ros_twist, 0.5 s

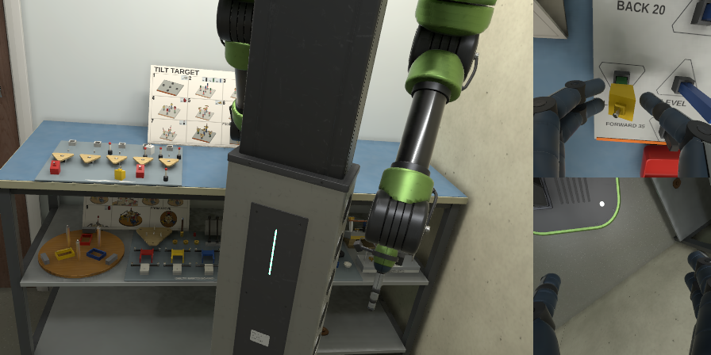R 129 -221 758, 20 0 -98, 98 0 20, 126, tips 0 -75 146, 12 74 147, -12 74 147. L 625 258 936, 0 1 -100, 47 -88 0, 36, tips 0 27 146, 12 -26 146, -12 -26 147. Base. Camera -948 -214 1509, 86 28 -42, 36 -93 12

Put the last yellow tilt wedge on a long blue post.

right_twist: {linear: {x: 0.000, y: 0.000, z: 0.000}, angular: {x: 0.00, y: 0.00, z: 0.00}}
right_gripper: {position: 0.126}
right_thumb: {thumb_x: 0.000, thumb_y: 0.000, thumb_z: 0.000}
right_index: {index_x: 0.000, index_y: 0.000, index_z: 0.000}
right_middle: {middle_x: 0.000, middle_y: 0.000, middle_z: 0.000}
left_twist: {linear: {x: -0.009, y: 0.008, z: 0.083}, angular: {x: 0.00, y: 0.00, z: 0.00}}
left_gripper: {position: 0.036}
left_thumb: {thumb_x: 0.000, thumb_y: 0.000, thumb_z: 0.000}
left_index: {index_x: 0.000, index_y: 0.000, index_z: 0.000}
left_middle: {middle_x: 0.000, middle_y: 0.000, middle_z: 0.000}
cmd_vel: {linear: {x: 0.000, y: 0.000}, angular: {z: 0.000}}
